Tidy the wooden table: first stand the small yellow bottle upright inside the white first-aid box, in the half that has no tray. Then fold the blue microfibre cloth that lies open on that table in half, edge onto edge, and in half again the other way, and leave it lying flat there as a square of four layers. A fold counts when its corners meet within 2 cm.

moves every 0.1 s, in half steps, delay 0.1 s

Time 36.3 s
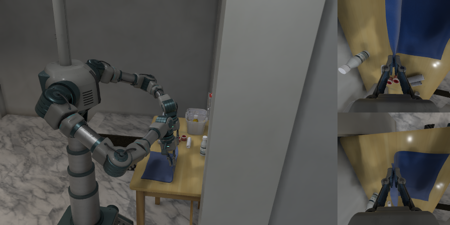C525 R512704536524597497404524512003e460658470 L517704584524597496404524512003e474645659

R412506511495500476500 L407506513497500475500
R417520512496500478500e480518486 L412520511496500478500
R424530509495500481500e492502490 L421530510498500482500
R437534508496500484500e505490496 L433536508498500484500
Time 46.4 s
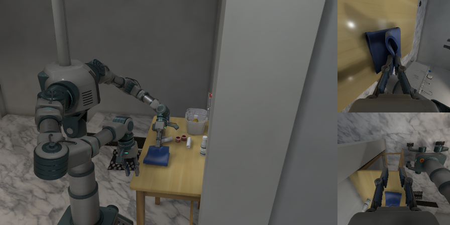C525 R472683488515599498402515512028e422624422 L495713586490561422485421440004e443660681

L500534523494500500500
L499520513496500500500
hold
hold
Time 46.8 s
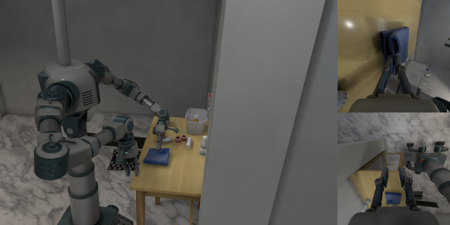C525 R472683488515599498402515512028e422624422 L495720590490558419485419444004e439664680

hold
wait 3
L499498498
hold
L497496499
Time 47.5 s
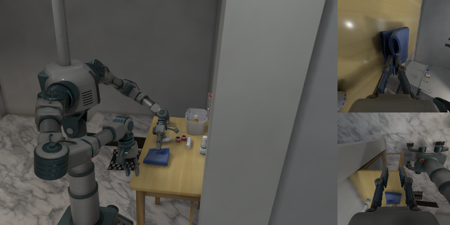C525 R472684488515599498402515512028e422624422 L495720589490558419485419444004e439664680

hold
hold
hold
L497498499500500500518
hold
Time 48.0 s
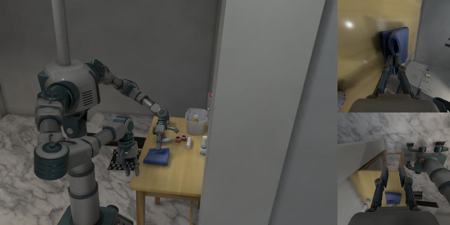C525 R472684488515599498402515512028e422624422 L495719589490558419485419444004e439664680

hold
hold
L499492513
L501484536503500501500
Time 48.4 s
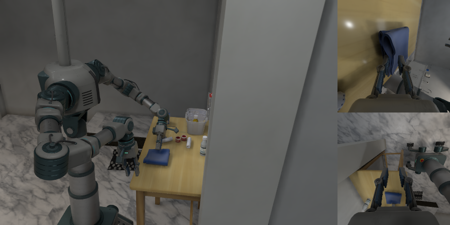C525 R472684488515599498402515512028e422624422 L495719589490558419485419444022e439664680

L498468546513500500500e500458528
L492446537524500495500
L489434528532500495500
L487430522535500496500
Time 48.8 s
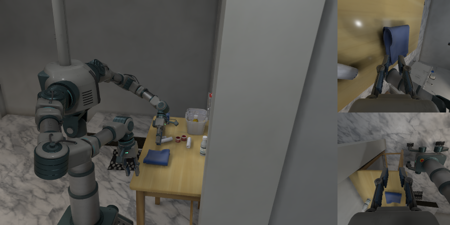C525 R472683488515599498402515512028e422624422 L494711598492568427484427434022e439655686

L485430518533500498500
L485430518533500498500
L487438516531500497500
L490450512525500497500
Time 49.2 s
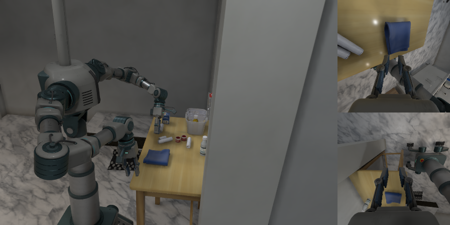C525 R472684488515599498402515512028e422624422 L492697602494584446482446418022e441644690

L492470507515502499500
L497486503
hold
hold
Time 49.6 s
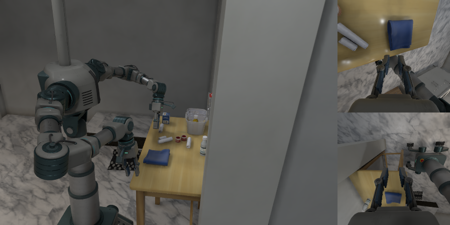C525 R472684488515599498402515512028e422624422 L491691604494589455481454413022e442641690

L497498499
hold
hold
L497498499
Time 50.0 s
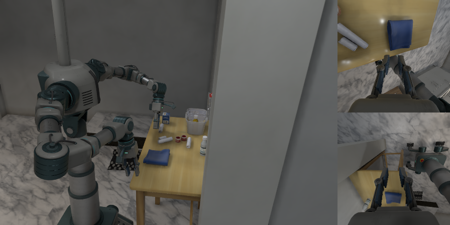C525 R472683488515599498402515512028e422624422 L491692604494589454481454413022e442641690

hold
hold
hold
hold
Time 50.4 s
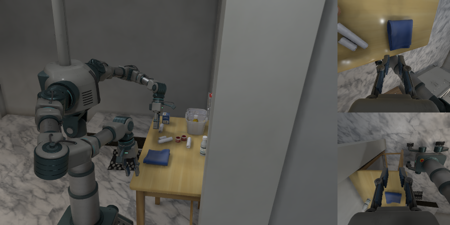C525 R472684488515599498402515512028e422624422 L491692603494589454481454413022e442641690

done
